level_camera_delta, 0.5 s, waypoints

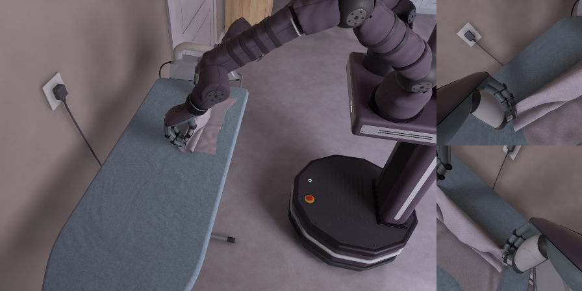R -39 704 980, 1 100 0, -99 1 11, 0, tips 15 42 138, 20 54 141, 4 49 140, -12 45 136, -27 47 121. L -111 704 736, 2 100 -1, 97 -2 -25, 0, tips 15 -39 138, 21 -51 140, 4 -48 140, -12 -44 136, -27 -47 121. Camera 1622, -1 71 71, 100 1 0

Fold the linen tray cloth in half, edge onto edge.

R479515505t503526487i499478490m501492496r500500500l500500500 L480516504500500500500t503472487i497519491m500508496r500500500
